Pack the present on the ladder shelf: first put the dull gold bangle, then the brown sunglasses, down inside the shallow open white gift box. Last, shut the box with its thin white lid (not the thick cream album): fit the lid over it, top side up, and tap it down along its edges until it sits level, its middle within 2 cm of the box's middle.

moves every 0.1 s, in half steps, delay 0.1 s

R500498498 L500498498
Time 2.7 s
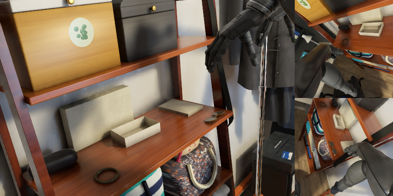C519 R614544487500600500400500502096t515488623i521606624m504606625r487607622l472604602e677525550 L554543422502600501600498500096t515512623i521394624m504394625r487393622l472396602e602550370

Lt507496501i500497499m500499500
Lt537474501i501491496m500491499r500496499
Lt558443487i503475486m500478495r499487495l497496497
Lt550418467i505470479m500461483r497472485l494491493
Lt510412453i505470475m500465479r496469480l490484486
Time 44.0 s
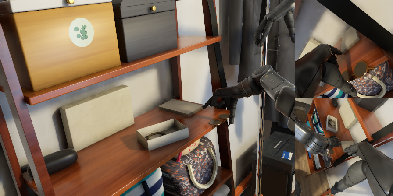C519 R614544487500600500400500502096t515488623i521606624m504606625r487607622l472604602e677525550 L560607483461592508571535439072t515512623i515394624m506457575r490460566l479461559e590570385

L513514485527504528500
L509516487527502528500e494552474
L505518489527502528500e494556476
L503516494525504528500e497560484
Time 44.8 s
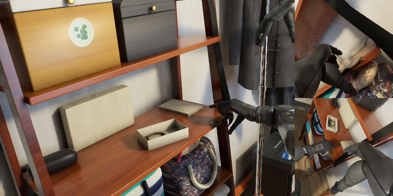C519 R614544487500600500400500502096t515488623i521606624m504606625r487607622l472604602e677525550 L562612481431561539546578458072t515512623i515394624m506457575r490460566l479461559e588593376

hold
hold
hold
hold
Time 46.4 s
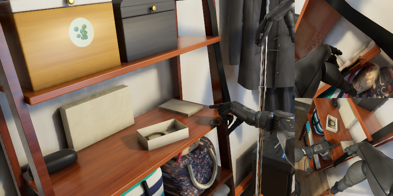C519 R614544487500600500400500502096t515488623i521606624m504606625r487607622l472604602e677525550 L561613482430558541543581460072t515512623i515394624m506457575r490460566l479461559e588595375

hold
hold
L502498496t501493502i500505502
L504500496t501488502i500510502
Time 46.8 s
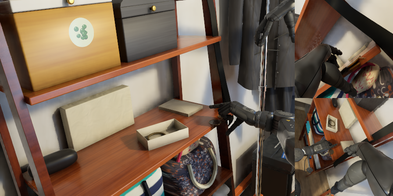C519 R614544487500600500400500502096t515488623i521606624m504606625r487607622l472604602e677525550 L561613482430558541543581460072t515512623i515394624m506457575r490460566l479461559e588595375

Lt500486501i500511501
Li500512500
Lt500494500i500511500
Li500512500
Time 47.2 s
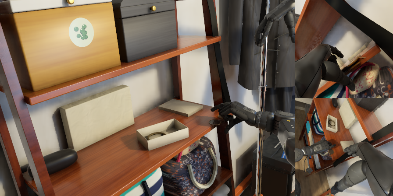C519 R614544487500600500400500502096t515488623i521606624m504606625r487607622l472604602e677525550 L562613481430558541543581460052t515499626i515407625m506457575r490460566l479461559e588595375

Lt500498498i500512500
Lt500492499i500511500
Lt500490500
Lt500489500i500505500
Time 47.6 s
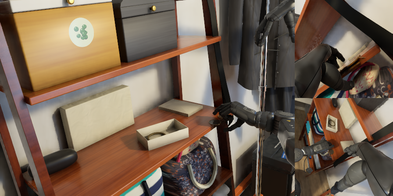C519 R614544487500600500400500502096t515488623i521606624m504606625r487607622l472604602e677525550 L562613481430558541543581460036t515491624i515424626m506457575r490460566l479461559e588595375

Lt500489500i500504500
Lt500501500i500502500
Lt501493499i501511498m500500498r500500499l500500499
Lt500499500i500501500m500499500r500500501l501500500
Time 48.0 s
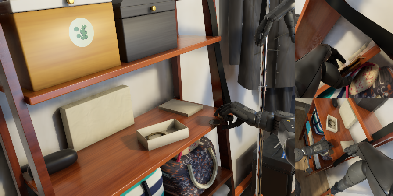C519 R614544487500600500400500502096t515488623i521606624m504606625r487607622l472604602e677525550 L562613482430558541543581460025t515482625i515428626m507457575r490460566l479461559e588595375

Lt500495500i500504500
L500496498t499496500i499502501m500500501l500500501
Lt499495500
Lt500495500i500505500
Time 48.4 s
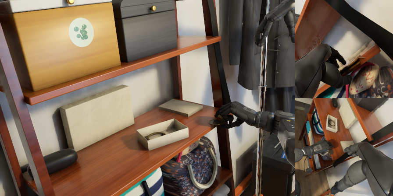C519 R614544487500600500400500502096t515488623i521606624m504606625r487607622l472604602e677525550 L562613482430558541543581460018t515478624i515434626m507456574r490460566l479461560e588595375

Lt500495500i500506500
Lt500496500i500506500
Lt500495500i501506500
Lt500495500i501506500
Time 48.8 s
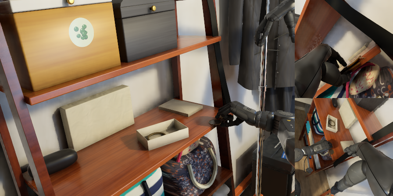C519 R614544487500600500400500502096t515488623i521606624m504606625r487607622l472604602e677525550 L562613482430558541543581460009t515472624i516440626m507457574r490460566l479461560e588595375

Lt500495500i501506500
Lt500501500i501506500
Lt501493498i501507497m500500499r500500498l500500499
Lt501488496i502511495m500500497r500500497l501500497
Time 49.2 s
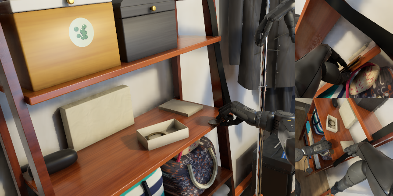C519 R614544487500600500400500502096t515488623i521606624m504606625r487607622l472604602e677525550 L562613481430558541543581460006t515471625i516444627m507457574r490460566l479461560e588595375

Lt501488497
Lt501490498i502510497m500500497r500500497l501499497
Lt501494499i501506498m500500497r500500497l501500497
Lt501496499i500506498m500500497
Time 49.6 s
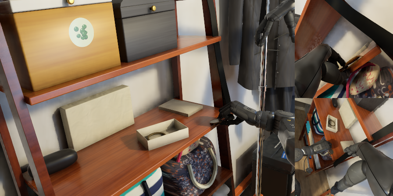C519 R614544487500600500400500502096t515488623i521606624m504606625r487607622l472604602e677525550 L562613481430558541543581460000t515465623i517447625m507457571r491460563l479461557e588594375

Lt501496499m500500497r500500497l500500498
hold
Lt501495499i501507498m500500497l500499499
Lr499499498l500499499
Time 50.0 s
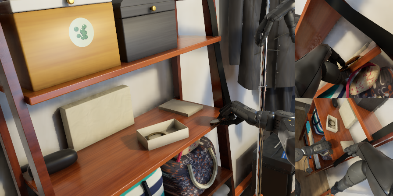C519 R614544487500600500400500502096t515488623i521606624m504606625r487607622l472604602e677525550 L562612481430558541543581460000t515465623i517447625m507457568r491460560l479461554e588594375

hold
Lt502494498i502508497m500499498l500499499
hold
Lt502493498m500499498r500499498l500499498
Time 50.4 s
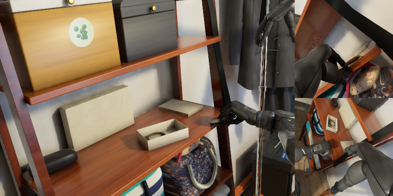C519 R614544487500600500400500502096t515488623i521606624m504606625r487607622l472604602e677525550 L562612481430558541543581460000t515465624i517448625m507456565r490459558l479459553e588594375

hold
L498500500
L500492498498498498500
L500482498496498496500m500500499r500498499
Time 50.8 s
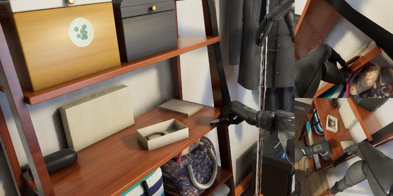C519 R614544487500600500400500502096t515488623i521606624m504606625r487607622l472604602e677525550 L562612481430558541543581460000t515465623i518448625m507455563r490458556l478458551e588594375

L498476498494498497500
L494468499491498495500t501494499i500503499e500458502
L482450496485498491500t500495499i500504499e504434500
L465434491481498486500t500497499i500502499m500500501r500500501e511412493
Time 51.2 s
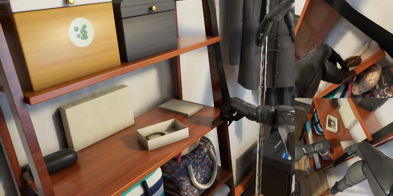C519 R614544487500600500400500502096t515488623i521606624m504606625r487607622l472604602e677525550 L561609481431562538546578457000t516463623i518453623m507455563r490457556l478458551e588589375

L438432480474500482500t499503501i499497501m499501512r500503510l501503509
L415440470474502480500t500499500i499499500
L400456461476508480500t500494499i500503499m500500506r500502506l500501505
Re498500500 L508502499502500502500t501491497i501507497m500500497r500500497l500499498e498504502
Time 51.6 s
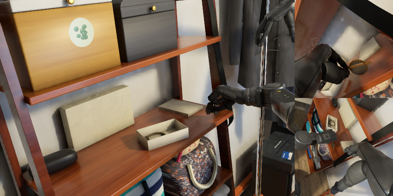C519 R614544487500600500400500502096t515488623i521606624m504606625r487607622l472604602e677525550 L548596477440576525555562444000t515464624i517450624m506457573r490460565l479461559e593570370

Lm500500497r500500497l501500497
Lm500500497r500500497l501499497
Lm500500497r500500497l501499498
Lt501494499l500500498
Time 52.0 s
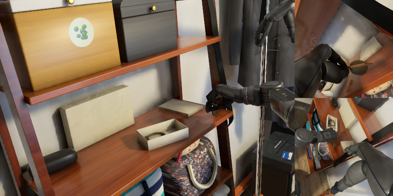C519 R614544487500600500400500502096t515488623i521606624m504606625r487607622l472604602e677525550 L551597478438573527553565446000t515461623i517452624m506456569r490460561l479460555e591573372

L498500496m500500497r500499497l500500498
L479496488498504496500m500500497r500499497l500500498
L454492478493508491500t501494498l500499498
L429486469491510485500m500499497r499499498
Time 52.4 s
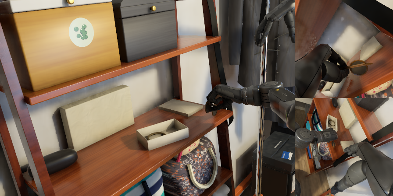C519 R614544487500600500400500502096t515488623i521606624m504606625r487607622l472604602e677525550 L549597477439575527554563444000t515461623i517452624m506456565r490459557l479460553e592572370

L414484464488512483500e518458480
L406482459486514483500r499499499l500499499e521450486
L407482457486516483500e516454500
L407484455488514483500e503480512
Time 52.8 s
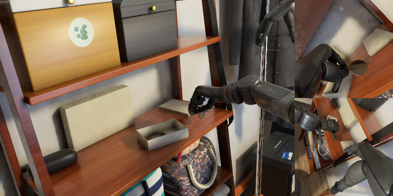C519 R614544487500600500400500502096t515488623i521606624m504606625r487607622l472604602e677525550 L532595469451584524555551434000t515461623i517452624m506455563r490458556l478459551e596564367

L412480460489514485500e494500521
L416486462489514485500e481528532
L418486464488514483500
L431490468489514485500
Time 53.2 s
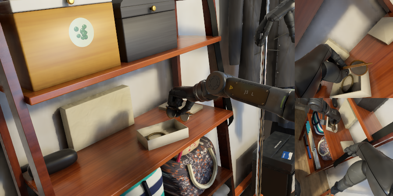C519 R614544487500600500400500502096t515488623i521606624m504606625r487607622l472604602e677525550 L514592461463590522554540425000t515461623i517452624m506455563r490458556l478458551e592568374

L443490475491512489500
L464494483493508493500
hold
hold
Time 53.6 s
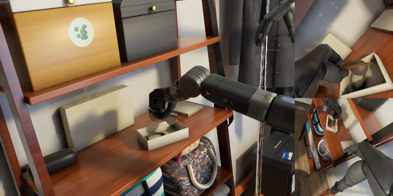C519 R613544487500600500400500502096t515488623i521606624m504606625r487607622l472604602e677525550 L504591457473594519551531420000t515461623i517452624m506455563r490458556l478458551e590572384

L502496496500500502500
hold
hold
hold
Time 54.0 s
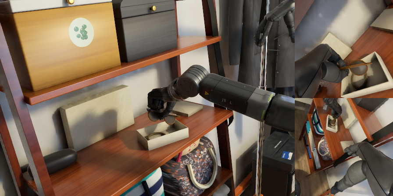C519 R614544487500600500400500502096t515488623i521606624m504606625r487607622l472604602e677525550 L504591457472594519551531420000t515461623i517452624m506455563r490458556l478458551e590572384

hold
L504498500
hold
L504498498
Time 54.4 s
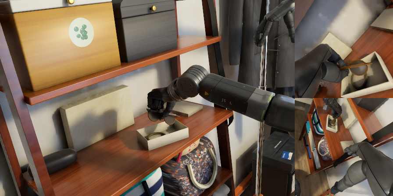C519 R614544487500600500400500502096t515488623i521606624m504606625r487607622l472604602e677525550 L504591457472594519551531420000t515461623i517452624m506455563r490458556l478458551e590572384

hold
hold
hold
L496510500494500497500
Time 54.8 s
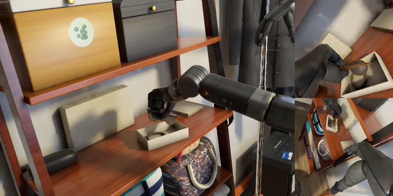C519 R614544487500600500400500502096t515488623i521606624m504606625r487607622l472604602e677525550 L504591457472594519551531420000t515461623i517452624m506455563r490458556l478458551e590572384

L490524503487500493500
L488534505483500492500
L492534505481498494500
L496532504482498496500
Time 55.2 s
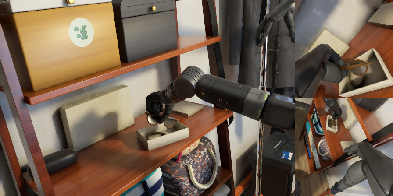C519 R614544487500600500400500502096t515488623i521606624m504606625r487607622l472604602e677525550 L503596457476597511552522417000t515461623i517452624m506455563r490458556l478458551e589573393

L500526502486498497500
L502522500490500499500
L502516498494500501500
L502514500494500501500
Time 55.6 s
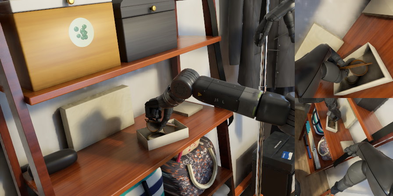C519 R614544487500600500400500502096t515488623i521606624m504606625r487607622l472604602e677525550 L502602458478598501553513416000t515461623i517452624m506455563r490458556l478458551e589574397

L504514500
L504514500
L504514498498500500500
Lt502494498r500499500
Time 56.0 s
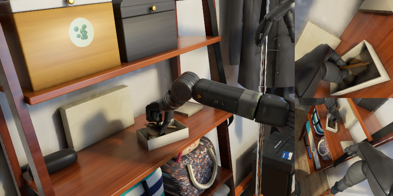C519 R614544487500600500400500502096t515488623i521606624m504606625r487607622l472604602e677525550 L502605458478598499553511416000t515460623i517452624m506455563r490458556l478458551e589575397

L504502498500500500500t501494498
Lt500497499i500503499
Lt500500501i500498501m500501511r500502510l501503508
Lt501498500i500499500m500501508r500502507l501502506
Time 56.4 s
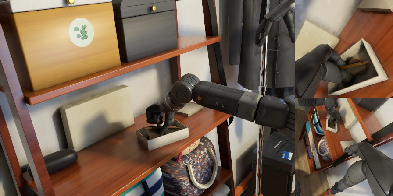C519 R614544487500600500400500502096t515488623i521606624m504606625r487607622l472604602e677525550 L503606458478598499553511416000t515461623i517451624m506455563r490457556l478458551e589575396

Lt501500500i500496500
Lt500501500i499496500
Lt500508500i498491501m500500501r500500501l500500501
Lt500513501i498487501m500500502r500500502l500500502
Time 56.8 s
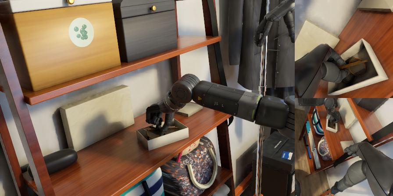C519 R614544487500600500400500502096t515488623i521606624m504606625r487607622l472604602e677525550 L503606458478598499553511416000t515462624i516446625m506456571r490459563l479461557e589575396

Lt500513500i499487500
Lt500508500i499491500m500500502r500500502
Lt500503500
hold
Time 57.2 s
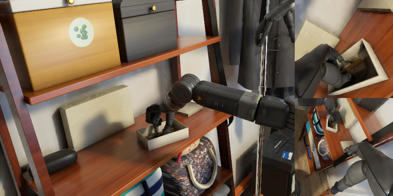C519 R614544487500600500400500502096t515488623i521606624m504606625r487607622l472604602e677525550 L503606458478598499553511416015t515475624i515433625m506456573r490459565l478461559e589575396

L500498500
L500496500
L500494502
L500488504
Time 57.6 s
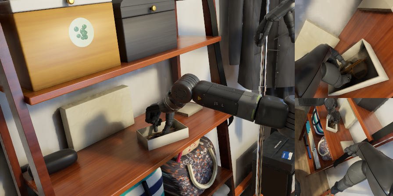C519 R614544487500600500400500502096t515488623i521606624m504606625r487607622l472604602e677525550 L503606458478598499553511416017t515476624i515432625m506456574r490459566l478461559e589575397

L500488504
hold
hold
hold
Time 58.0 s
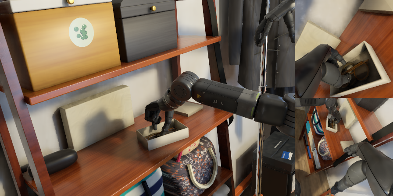C519 R614544487500600500400500502096t515488623i521606624m504606625r487607622l472604602e677525550 L502605459478598498553511416017t515476624i515432625m506456574r490459566l478461559e589574399

L506470499502500498500
L513446507506500495500
L537444533507502493500e511466509
L560466561507504493500
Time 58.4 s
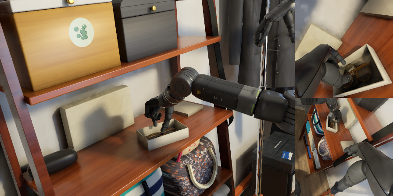C519 R613544487500600500400500502096t515488623i521606624m504606625r487607622l472604602e677525550 L503600460479598500553511416017t515476624i515432625m506456574r490459566l478461559e590572401

L574486577507504493500
L576504579507504493500
L576510585507504493500e502492502
L577512587507504491500e507488513
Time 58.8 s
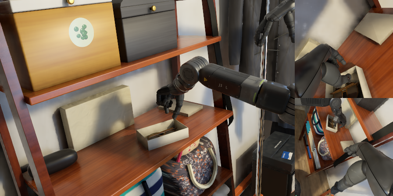C519 R614544487500600500400500502096t515488623i521606624m504606625r487607622l472604602e677525550 L516596474484599505551513415017t515476624i515432625m506456574r490459566l478461559e591568399

L576512585507504491500
L574516579507504493500
L558522559509504493500
L540524538509502491500
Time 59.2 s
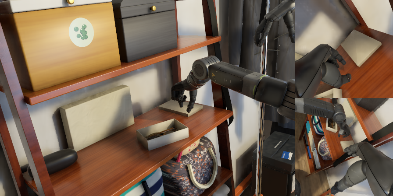C519 R614544487500600500400500502096t515488623i521606624m504606625r487607622l472604602e677525550 L533600494490599511550515414017t515476624i515432625m506456574r490459566l478461559e592567403

L520516516
hold
hold
hold
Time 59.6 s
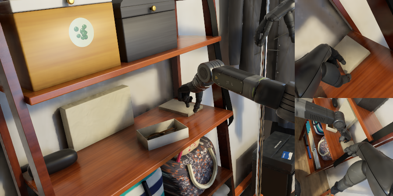C519 R614544487500600500400500502096t515488623i521606624m504606625r487607622l472604602e677525550 L537603497493599514550516415017t515476624i515432625m506456574r490459566l478461559e591568403

hold
Lt505498500i500496501m500500501
Lt529484497i499477500m499498517r500501507l500500501
Lt547465485i503450491m498473545r499494532l500501514
